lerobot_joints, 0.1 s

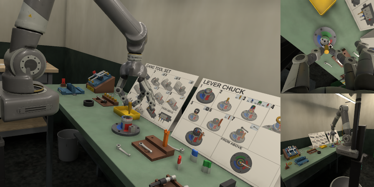R joints 1 8 -32 125 -9 55 1, 412 -216 137, 2 -2 -100, 62 -79 3, 11, tips 0 -21 175, 30 94 176, 0 14 178, -30 95 177. Torso joints 780. Base. Camera -191 -857 390, 69 68 -24, 72 -69 12
{"j1.pos": 0.8, "j2.pos": 8.1, "j3.pos": -32.2, "j4.pos": 124.7, "j5.pos": -9.4, "j6.pos": 55.0, "j7.pos": 1.2, "grip.pos": 8, "thumb_x.pos": 0.0, "thumb_y.pos": -20.8, "thumb_z.pos": 175.2, "index_x.pos": 30.3, "index_y.pos": 94.3, "index_z.pos": 176.3, "middle_x.pos": 0.0, "middle_y.pos": 13.9, "middle_z.pos": 177.6, "ring_x.pos": -30.3, "ring_y.pos": 94.6, "ring_z.pos": 176.6, "t1.pos": 780.0, "forward.pos": 0.0, "left.pos": 0.0, "turn_left.pos": 0.0}

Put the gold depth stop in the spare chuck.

{"j1.pos": 0.6, "j2.pos": 8.4, "j3.pos": -32.0, "j4.pos": 125.6, "j5.pos": -8.6, "j6.pos": 54.0, "j7.pos": 3.1, "grip.pos": 0, "thumb_x.pos": 0.0, "thumb_y.pos": -9.7, "thumb_z.pos": 171.1, "index_x.pos": 30.3, "index_y.pos": 94.9, "index_z.pos": 175.8, "middle_x.pos": 0.0, "middle_y.pos": -1.4, "middle_z.pos": 170.9, "ring_x.pos": -30.3, "ring_y.pos": 94.5, "ring_z.pos": 176.6, "t1.pos": 780.0, "forward.pos": 0.0, "left.pos": 0.0, "turn_left.pos": 0.0}
